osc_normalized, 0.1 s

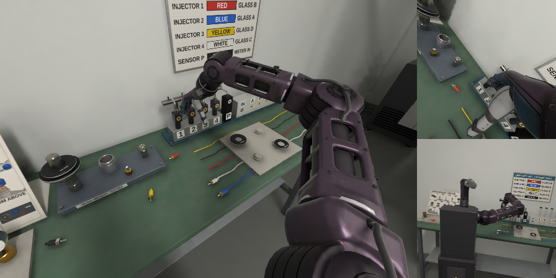R 546 -333 193, -2 -1 -100, 98 21 -2, 81, tips 12 -12 102, 18 91 103, 3 91 104, -11 92 101, -23 90 84. Base. Head -39 39. Camera 118 -57 506, 61 -49 -63, -62 -78 0

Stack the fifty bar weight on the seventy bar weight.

[-0.037, -0.129, -0.058, -0.002, -0.006, -0.045, -1.00, 0.000, 0.000, 0.000, 0.000, 0.000, 0.000, 0.000, 0.000, 0.000, 0.000, 0.000, 0.000, 0.000, 0.000, 0.000, 0.000, 0.000, 0.000, 0.000, 0.000]
